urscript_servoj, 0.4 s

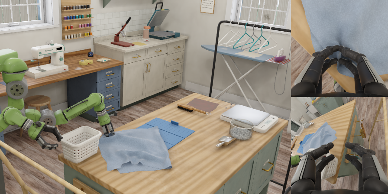R joints -51 -42 93 73 12 -80 158, 444 180 1084, 66 53 -53, 28 -83 -48, 28, tips 19 -22 146, 18 22 147, -18 22 147, -18 -22 147. L joints 60 -6 69 53 44 -117 117, 362 640 925, 24 25 -94, 72 -70 0, 0, tips 18 2 146, 18 -6 147, -18 -11 143, -18 5 142. Torso joints 692. Camera 1706 -711 1924, -58 73 -36, 77 64 5
servoj([-0.8833, -0.7306, 1.6257, 1.2773, 0.2142, -1.3936, 2.7535]) # right
rq_move(199) # right
set_thumb([0.019, -0.022, 0.146]) # right
set_index([0.018, 0.022, 0.147]) # right
set_middle([-0.018, 0.022, 0.147]) # right
set_ring([-0.018, -0.022, 0.147]) # right
servoj([1.0437, -0.1117, 1.2007, 0.9208, 0.7694, -2.0469, 2.0337]) # left
rq_move(255) # left
set_thumb([0.018, 0.002, 0.146]) # left
set_index([0.018, -0.006, 0.147]) # left
set_middle([-0.018, -0.011, 0.143]) # left
set_ring([-0.018, 0.005, 0.142]) # left
set_torso([0.692])

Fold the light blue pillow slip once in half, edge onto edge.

servoj([-0.8835, -0.7318, 1.6259, 1.2786, 0.2141, -1.3937, 2.7537]) # right
rq_move(198) # right
servoj([1.0323, -0.0416, 1.2217, 0.8601, 0.7902, -2.0887, 2.0707]) # left
set_thumb([0.018, -0.029, 0.123]) # left
set_index([0.018, 0.040, 0.109]) # left
set_middle([-0.018, 0.025, 0.120]) # left
set_ring([-0.018, -0.029, 0.117]) # left
